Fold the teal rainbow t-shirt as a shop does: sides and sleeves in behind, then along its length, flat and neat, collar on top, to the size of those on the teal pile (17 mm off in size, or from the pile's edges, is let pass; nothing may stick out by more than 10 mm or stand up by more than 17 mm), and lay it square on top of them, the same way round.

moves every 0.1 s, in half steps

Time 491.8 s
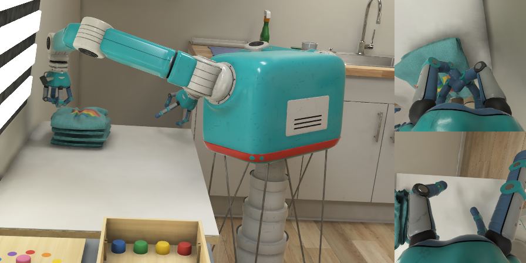C516 R489630766448574541559567454066t500460623i596500608m500539623r403500608e565572796 L395618709497600498413497451000t500493583i507500595m500492597r494500594e433549649

L500532492
L503532499
L503526499i495500425r498500424
L501518498
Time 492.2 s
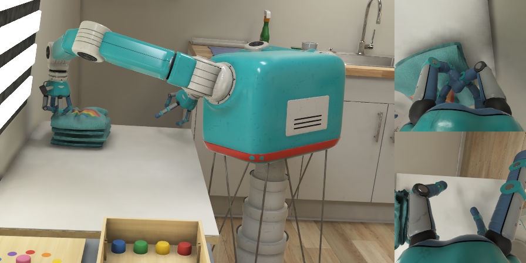C516 R489630766448575541559567454066t500460623i596500608m500539623r403500608e565572796 L395625708497600498413497451000t500494582i507500594m500492596r494500593e433552649

L501512498
L502508501i494500425r499500424
L503504499
L501502498t500509531
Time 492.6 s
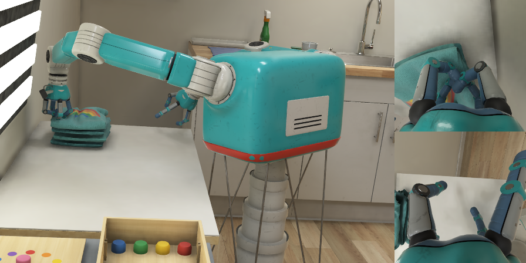C516 R489630766448575541559567454066t500460623i596500608m500539623r403500608e565572796 L395627709497600498413497451000t500494582i507500594m500492596r494500593e432553650

Lr500500424
Lt500509531
hold
L503494499t500510532i493500425r500500423
L503486499
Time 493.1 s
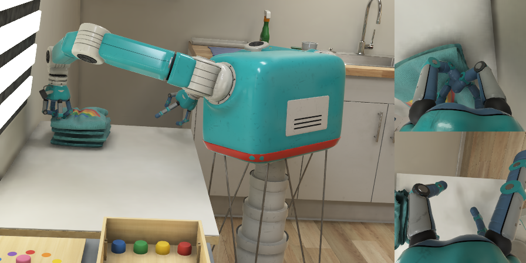C516 R489630766448575541559567454066t500460623i596500608m500539623r403500608e565572796 L395627708497600498413497451000t500493582i507500594m500492596r494500593e432553650

L501478498t500510532e504484501
L500470500e504484499
L502466501e503488497
L504466501e503488497
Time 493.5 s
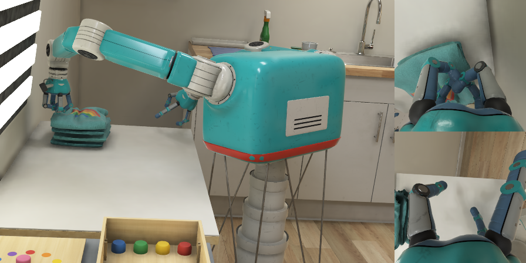C516 R489630766448575541559567454066t500460623i596500608m500539623r403500608e565572796 L395622709497600498413497451000t500493582i507500594m500492596r494500593e433550649

L507466504e504484499
L512468510
L516472516t500510532i494500425r500500424
L521474521
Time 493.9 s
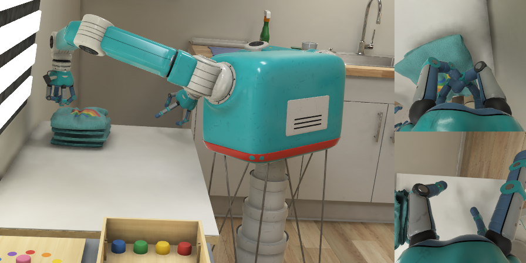C516 R489630766448575541559567454066t500460623i596500608m500539623r403500608e565572796 L397615711497600498413497451000t500493582i507500594m500492596r494500593e434547650

L523476522
L523482520t500510531r499500424
L520486517
L512490510i494500426r499500425
